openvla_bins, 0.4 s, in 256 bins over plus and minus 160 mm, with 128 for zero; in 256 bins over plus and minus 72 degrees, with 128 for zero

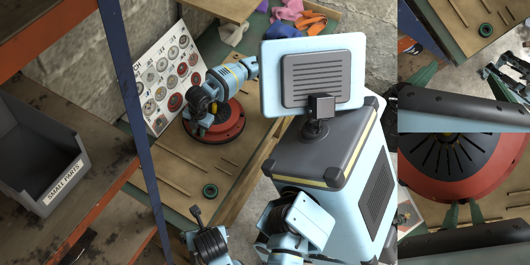R -2 0 1417, 0 57 82, 87 40 -28, 25. L 11 305 1107, -9 12 99, 98 -16 11, 110. Base. Camera 1237, 0 -57 -82

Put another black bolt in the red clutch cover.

145 111 113 128 124 122 56 128 128 128 128 128 128 255 128 128 128
